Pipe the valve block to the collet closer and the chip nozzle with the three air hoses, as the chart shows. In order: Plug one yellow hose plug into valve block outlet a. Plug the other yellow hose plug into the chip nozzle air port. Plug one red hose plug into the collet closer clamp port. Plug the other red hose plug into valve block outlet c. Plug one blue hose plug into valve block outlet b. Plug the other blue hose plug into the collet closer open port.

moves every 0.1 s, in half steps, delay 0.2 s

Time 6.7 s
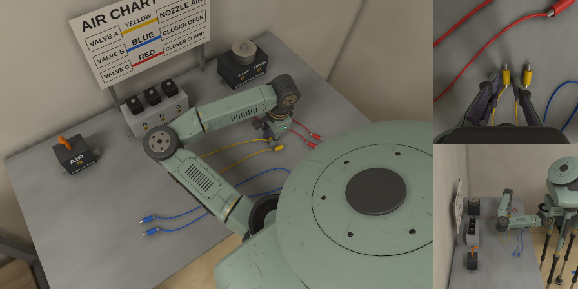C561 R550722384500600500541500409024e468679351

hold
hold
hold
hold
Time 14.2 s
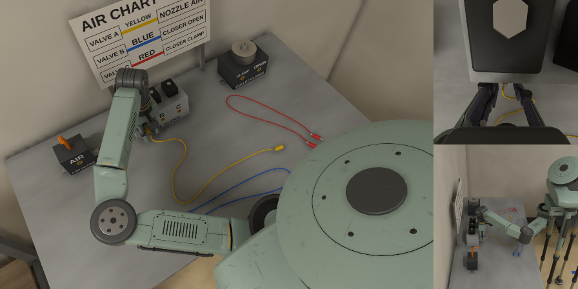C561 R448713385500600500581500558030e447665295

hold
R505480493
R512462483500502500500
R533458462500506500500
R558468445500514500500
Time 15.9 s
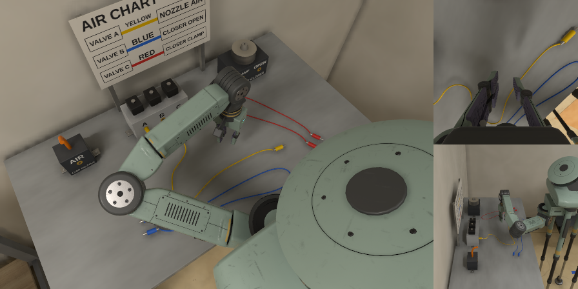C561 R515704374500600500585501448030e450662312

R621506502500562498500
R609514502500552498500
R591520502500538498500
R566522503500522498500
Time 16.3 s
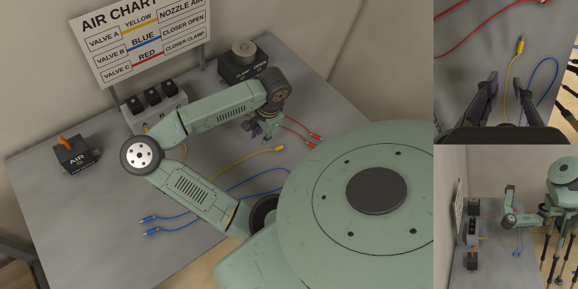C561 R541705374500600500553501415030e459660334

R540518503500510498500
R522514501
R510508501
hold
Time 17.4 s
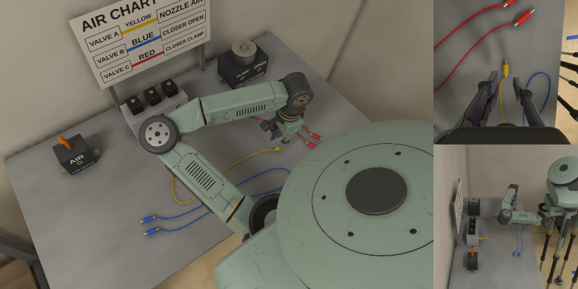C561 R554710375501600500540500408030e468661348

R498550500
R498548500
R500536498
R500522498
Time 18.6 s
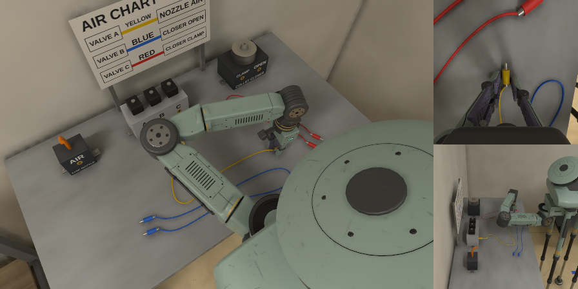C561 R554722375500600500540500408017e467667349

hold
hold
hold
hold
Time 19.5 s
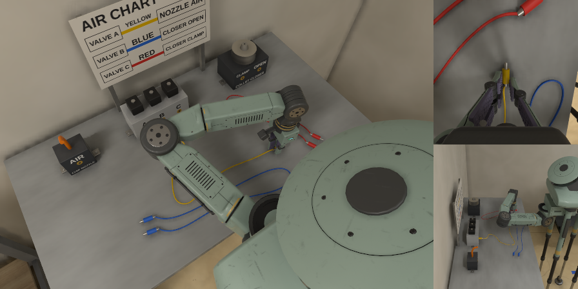C561 R554721375500600500540500408012e467666349

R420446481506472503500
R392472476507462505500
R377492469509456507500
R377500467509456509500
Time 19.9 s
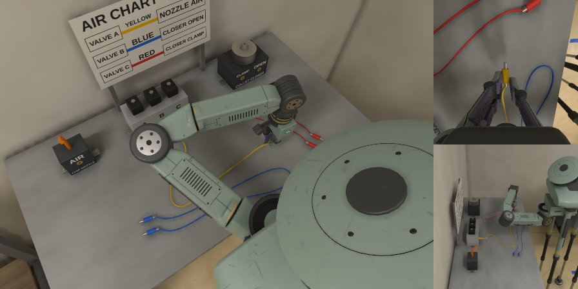C561 R545708372499600503550504413015e462660339

R375502467509456511500
R375502467509456511500
R373502467509456511500e481508368
R373502469506454513500e498474363
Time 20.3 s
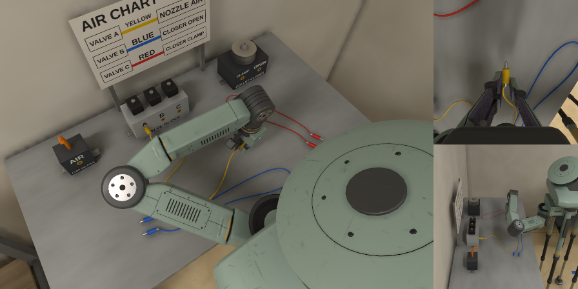C561 R519707366491599509574512433013e450662312

R373502469504454513500e511468372
R375502467504456513500e515486391
R371502467504456515500
R375500467504456515500e523480418
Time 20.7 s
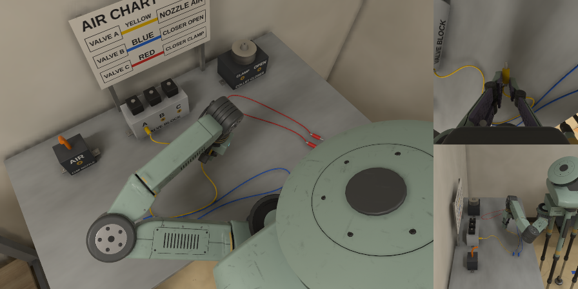C561 R493707359481598509590521461012e448660285

R375500467502456514500e530462425
R371500467502454514500e528468441
R373502467500456514500
R375502467498456516500
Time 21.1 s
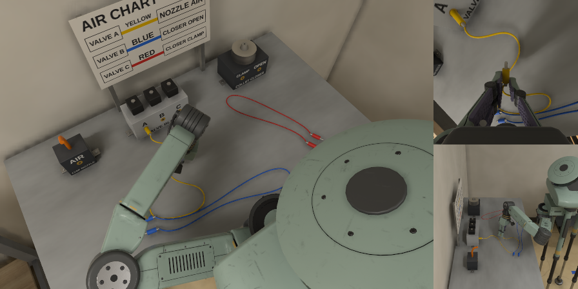C561 R467707352470595504595530491012e453657266

R375502467498456516500
R377500467498456516500
R377502469496456514500
R382502474494458513500
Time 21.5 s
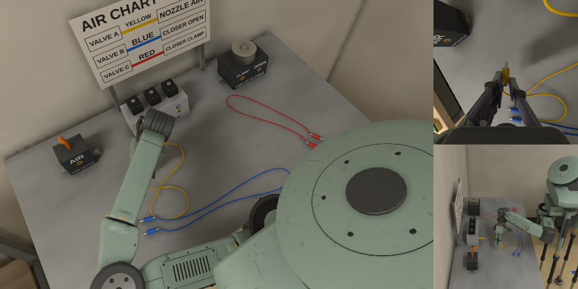C561 R441708345462592492590539521012e456654260

R397506482494466511500
R412508492497474510500
R432518511497482508500
R448524529499490506500e480522546
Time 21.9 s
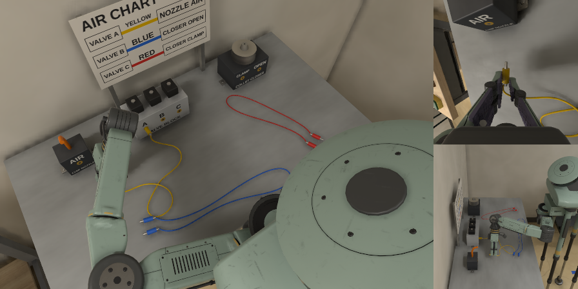C561 R418708340459588477577547544012e455653264

R463524537499496504500
R473516535
R482506528
R489502521
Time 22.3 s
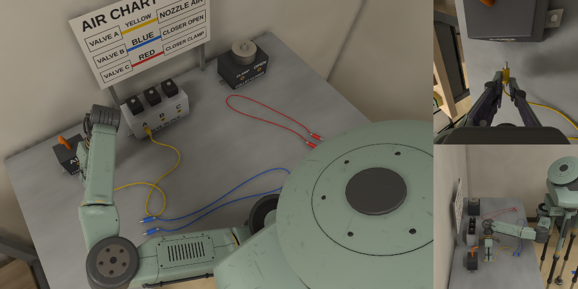C561 R406712343459587472571550550012e451656273

hold
R497500504
hold
hold
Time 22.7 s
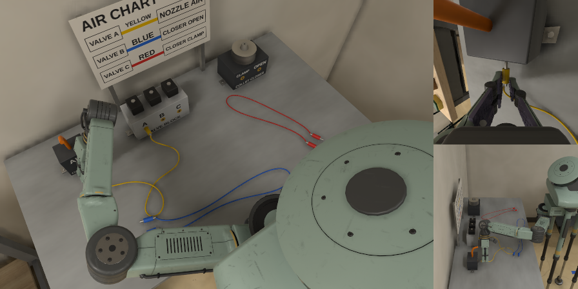C561 R403713348458587472570550550012e450657277

hold
R499500504
R501498508
R501498510
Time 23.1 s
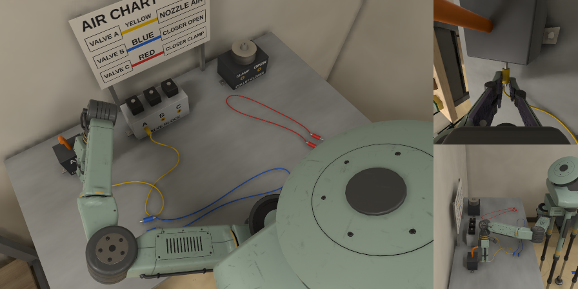C561 R403713348458587472570550550012e450657277

R497498510
R493500509
R493500509
R495500509
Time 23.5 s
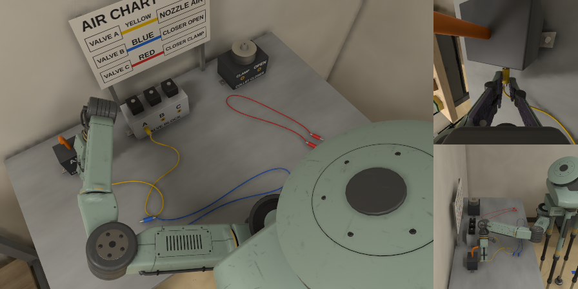C561 R402713350458587472571550550012e450657279

R495500509
R492500511
R492500513
R492500513
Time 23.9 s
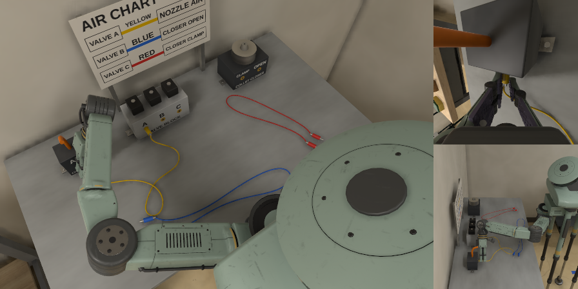C561 R401713351459587472571550550012e450657281

R490500515
R488500517
R488500517
R488500517
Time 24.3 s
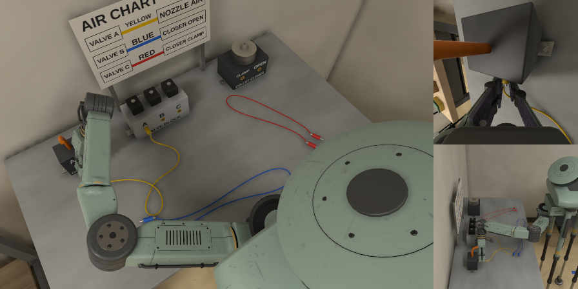C561 R400713353459587471571550550012e449658283

R500502502500500500500
R500500500502502502500
hold
hold
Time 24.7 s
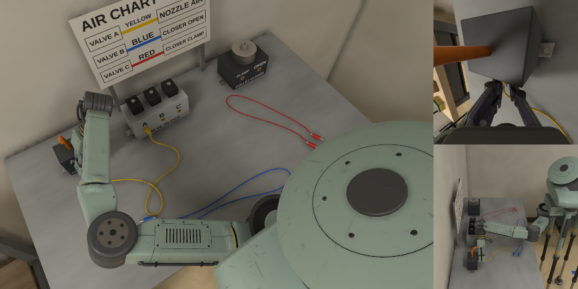C561 R400713353460587470571550550012e449658285

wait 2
R500498502504502503500
hold
R500498500
hold
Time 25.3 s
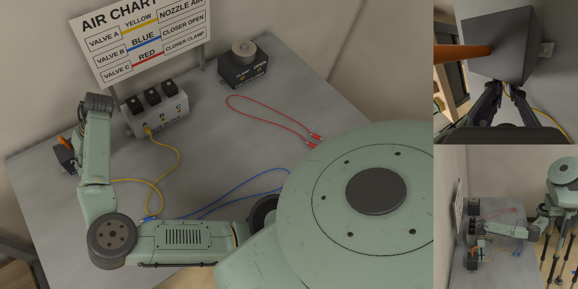C561 R400713353459587471571550550012e449658283

hold
R502498500
R502498498
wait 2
R502498498500500500517
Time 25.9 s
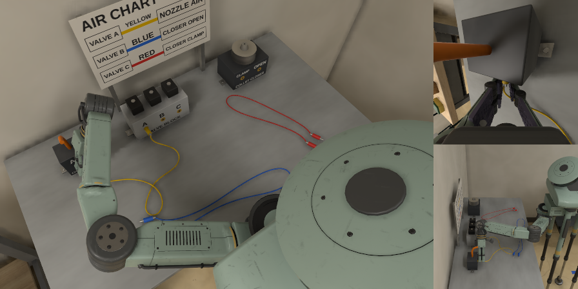C561 R400713353458587473571550550012e449657282

R500498500
hold
hold
hold
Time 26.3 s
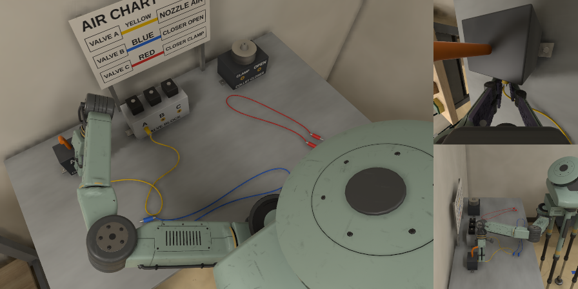C561 R400713353458586473571550550016e449657282

hold
hold
hold
R514482498500500498500
R531466492501500496500
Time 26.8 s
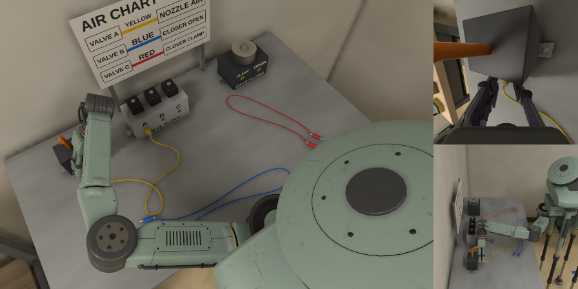C561 R400713353458587473571550550030e449657282

R553460469503500492500
R572466445508494487500
R599476453510472485500
R620486480510448485500
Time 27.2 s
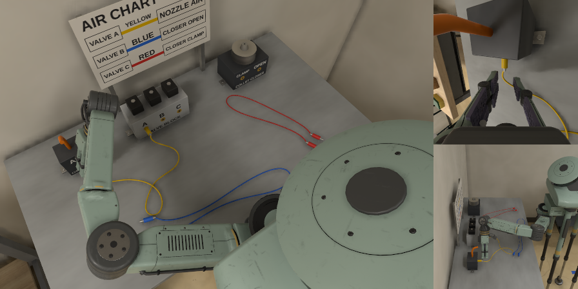C561 R408707349461588474572547551030e451654278

R632494508508430489500
R636496522507420491500
R639498529509414493500
R635502530509414493500
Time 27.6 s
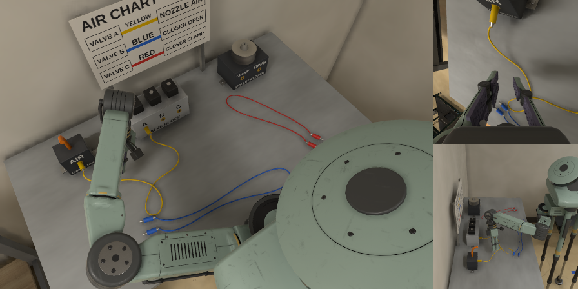C561 R433704345479593470551537578030e453651273

R633502530509416495500
R637502532510414497500
R633500532510416499500
R635500534510416499500e502490514
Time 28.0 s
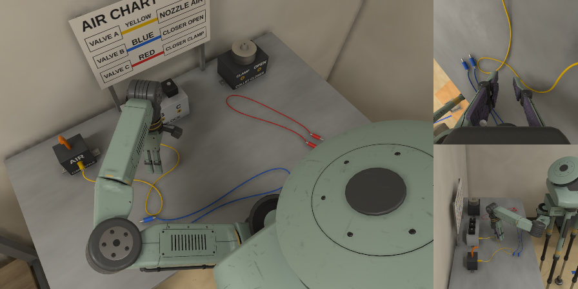C561 R461704351500595470497530595030e453648279

R637502534510414501500e491514521
R633502534510414503500e482534530
R629502533510416503500e483536540
R633500532507414505500e484530556
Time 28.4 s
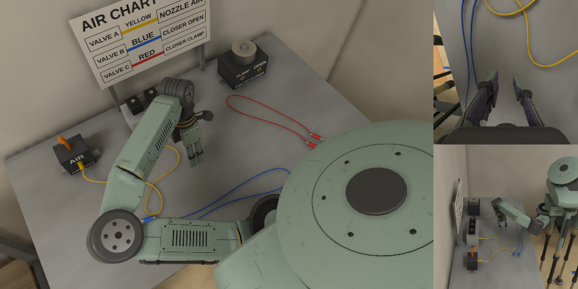C561 R488704358512597481443522579030e454646283

R633500532505414505500e494516576
R637500534505414507500e503504597
R635500534503416506500e517492613
R635500534503416508500e529492633
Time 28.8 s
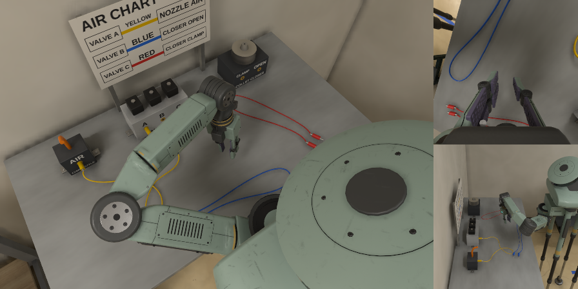C561 R515704365514599494407515533030e451650295

R631500532501416508500e545498649
R631500532499416508500e563506660
R635500532499414506500e585512665
R633502530497418506500e602516655
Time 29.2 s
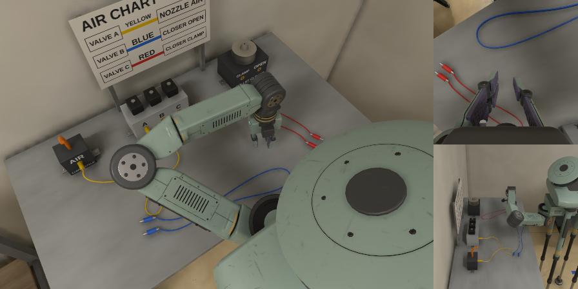C561 R542704371507600501404508475030e457648321

R628506527495424505500e611518636
R620512526495432505500e613504608
R598520521497450504500e593494571
R573522516500470500500
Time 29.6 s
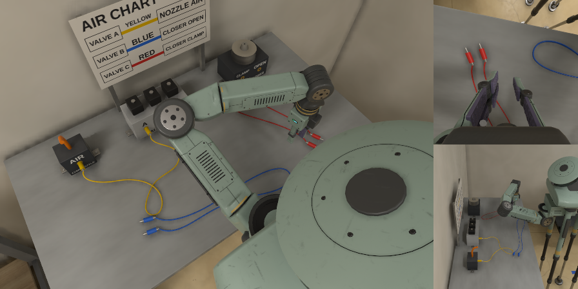C561 R569705377501600501432501427030e478651353

R543520510500486498500
R523514507
R509508505
hold
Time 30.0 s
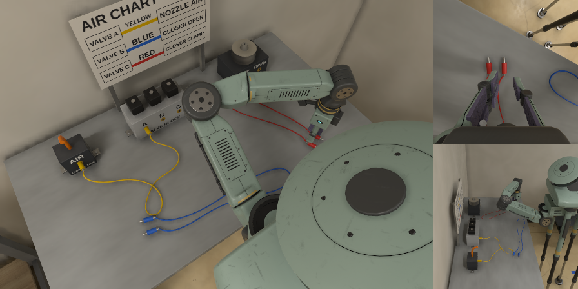C561 R582709380499600500448499415030e493650364

R500500500
hold
hold
hold
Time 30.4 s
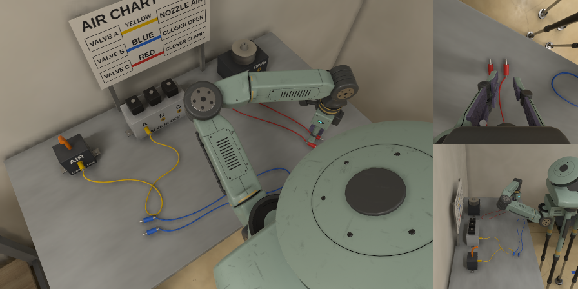C561 R583710380500600500448500415030e494650365

hold
R498520500500500500497
R498542500
R496554501
R498548502
R498536500
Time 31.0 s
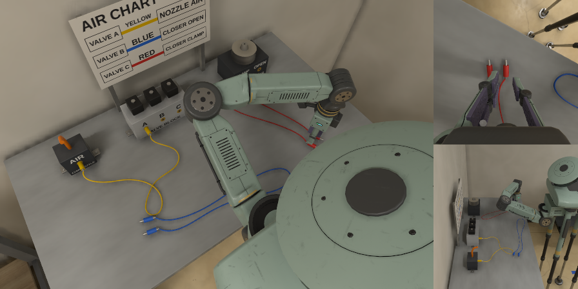C561 R583714380500600500448500415027e494651366

R500522500
R500510500
hold
hold
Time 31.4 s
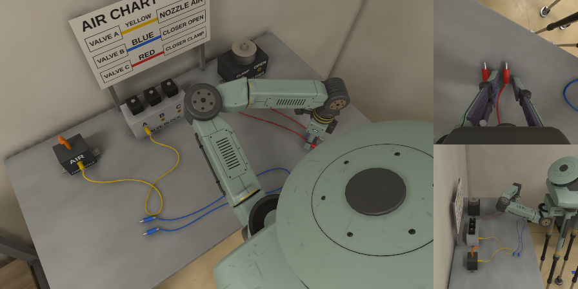C561 R583722381500600500448500415027e494655367

R500500500500498500480
hold
R500500500500500500500
hold
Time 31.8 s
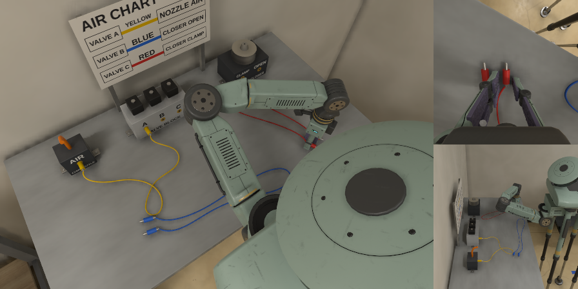C561 R583722381500600500448500414024e494655367

hold
hold
hold
hold
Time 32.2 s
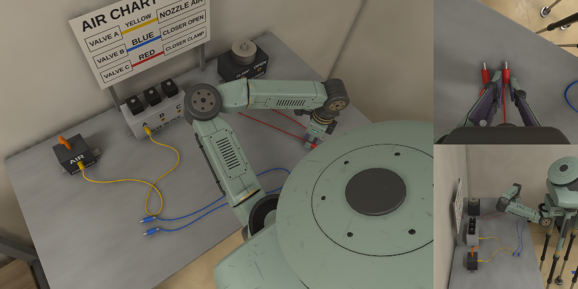C561 R583722381500600500448500415013e494655367

hold
hold
R500478500
R498454502500504500500
R490430511500522500500e493486491
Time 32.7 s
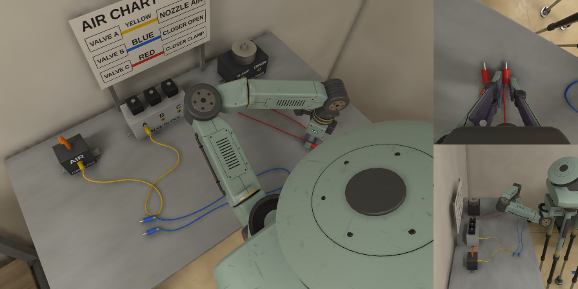C561 R583722381500600500448500415012e494655367

R481426520500546500500e489498492
R471448533500574500500e484518498
R464478542500592502500e482532502
R459494547500604502500e479544503
